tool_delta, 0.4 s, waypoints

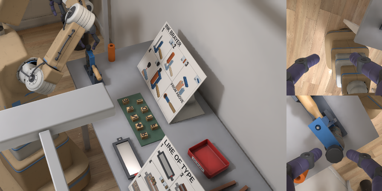R -237 1113 1348, 0 100 0, -97 0 23, 37, tips 0 -27 146, 0 27 147. L -398 1037 1492, 0 100 0, 69 0 -72, 46, tips 0 32 146, 0 -31 147. Base. Camera 1266, 3 74 68, 100 -4 0

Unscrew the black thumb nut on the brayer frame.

R500500500500500603501t500500500i500500499 L500500500500500500501t500500500i500500500 B500500500
